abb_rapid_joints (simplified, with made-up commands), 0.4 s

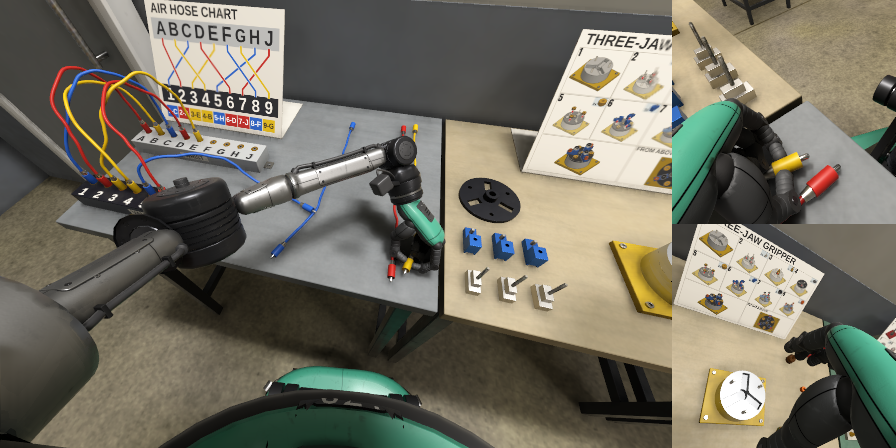R joints 71 124 -26 114 -78 89 -148, 297 -501 422, 1 0 -100, 86 -51 1, 96, tips 15 -12 123, 21 106 124, 4 106 125, -13 107 122, -28 104 102. L joints 67 1 -77 61 103 -87 -53, 361 -113 4, -41 20 -89, 44 90 0, 1, tips 17 -34 105, 18 -57 108, 7 -44 68, -10 -40 61, -21 -40 55. Torso joints 251. Base. Head 5 48. Camera 127 6 473, 57 6 -82, 8 -100 -1
T_ROB_R: MoveAbsJ [70.6,123.7,-26.0,113.6,-77.9,88.5,-147.7], v10, fine, tool0;
T_ROB_R: g_MoveTo 96.0;
T_ROB_R: Set_thumb [15.0,-12.1,123.1];
T_ROB_R: Set_index [21.1,105.7,124.2];
T_ROB_R: Set_middle [4.0,106.3,125.3];
T_ROB_R: Set_ring [-12.5,106.7,121.6];
T_ROB_R: Set_little [-28.1,104.4,102.2];
T_ROB_L: MoveAbsJ [67.2,1.1,-76.8,60.9,103.0,-86.7,-52.6], v10, fine, tool0;
T_ROB_L: g_MoveTo 1.2;
T_ROB_L: Set_thumb [16.9,-34.4,105.3];
T_ROB_L: Set_index [18.4,-57.2,108.0];
T_ROB_L: Set_middle [6.6,-44.0,68.5];
T_ROB_L: Set_ring [-9.6,-40.2,60.7];
T_ROB_L: Set_little [-20.7,-39.6,55.0];
Set_torso [251.0];
Set_base [0.0,0.0,0.0];
Set_head [4.8,48.2];

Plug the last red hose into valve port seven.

T_ROB_R: MoveAbsJ [70.6,123.7,-26.1,113.6,-77.9,88.5,-147.7], v10, fine, tool0;
T_ROB_L: MoveAbsJ [63.5,7.4,-75.4,71.8,99.5,-75.5,-37.1], v150, fine, tool0;
T_ROB_L: g_MoveTo 0.0;
T_ROB_L: Set_thumb [20.2,-55.8,92.0];
T_ROB_L: Set_index [23.4,-35.3,92.1];
T_ROB_L: Set_middle [6.6,-44.0,64.5];
T_ROB_L: Set_ring [-9.5,-41.1,56.9];
T_ROB_L: Set_little [-20.9,-40.3,52.4];
Set_head [4.8,48.1];
